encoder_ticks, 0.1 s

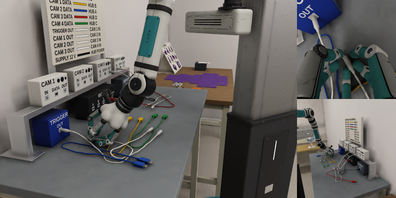R joints -100 77 86 -111 32 -25, 78 630 24, 41 50 -76, -48 -59 -65, 28, tips 0 -23 146, 23 -7 146, 13 17 146, -13 18 145, -21 -6 146. Torso joints 930. Base. Camera -721 847 401, 85 -45 -29, -47 -88 0
914,2919,3032,783,2410,1768,28,0,-23,146,23,-7,146,13,17,146,-13,18,145,-21,-6,146,930,0,0,2048

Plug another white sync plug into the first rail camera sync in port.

914,2920,3031,784,2411,1766,28,0,-22,145,23,-7,145,12,17,145,-13,18,146,-21,-6,146,930,0,0,2048
